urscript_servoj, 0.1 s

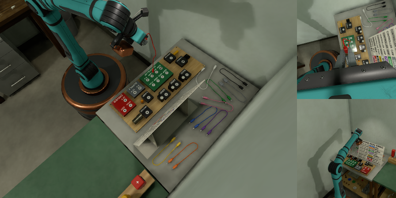R joints -21 -5 85 28 95 103, 529 287 387, -9 46 -88, 98 19 0, 11. Camera 1059 23 1019, -39 18 -90, 55 84 -7
servoj([-0.3609, -0.0940, 1.4845, 0.4845, 1.6523, 1.8016])
rq_move(230)

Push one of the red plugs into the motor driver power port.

servoj([-0.3636, -0.0933, 1.4935, 0.4922, 1.6415, 1.8006])
rq_move(255)
